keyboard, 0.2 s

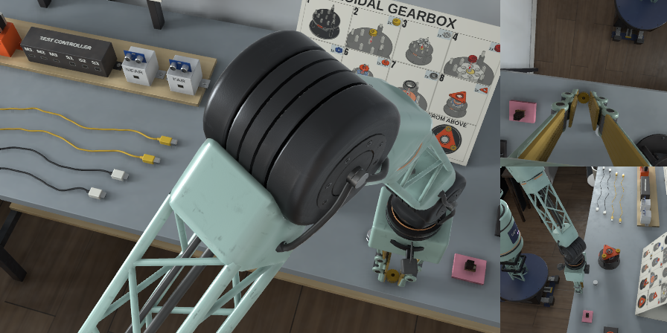R 207 1166 459, 0 100 0, -96 0 29, 24. Camera 1204, -5 86 51, 100 6 0

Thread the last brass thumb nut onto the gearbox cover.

> a3 r18 w3 q7 x12
